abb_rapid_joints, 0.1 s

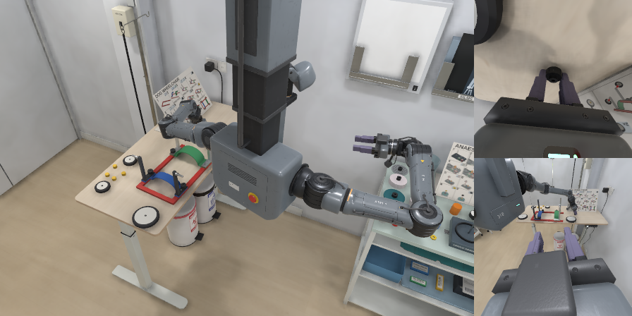R joints 87 77 -77 108 -36 76 55, 396 -223 1305, -31 94 -14, 93 33 17, 44. L joints -12 71 9 69 -53 -16 86, 412 744 902, 38 21 -90, -48 88 0, 28. Torso joints 480. Base. Camera -800 -580 2228, 57 49 -66, 64 -77 -1
T_ROB_R: MoveAbsJ [86.6,77.4,-77.2,108.2,-35.8,76.2,54.8], vmax, fine, tool0;
T_ROB_R: g_MoveTo 44.1;
T_ROB_L: MoveAbsJ [-11.9,71.1,8.8,69.4,-53.0,-15.9,85.9], vmax, fine, tool0;
T_ROB_L: g_MoveTo 27.9;
Set_torso [480.4];
Set_base [0.0,0.0,0.0];

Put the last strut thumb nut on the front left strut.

T_ROB_R: MoveAbsJ [86.4,77.4,-77.2,108.3,-35.6,76.2,54.9], vmax, fine, tool0;
T_ROB_L: MoveAbsJ [-12.9,71.8,10.3,70.0,-53.8,-15.4,86.4], vmax, fine, tool0;
T_ROB_L: g_MoveTo 0.0;
Set_base [0.0,-0.1,0.0];
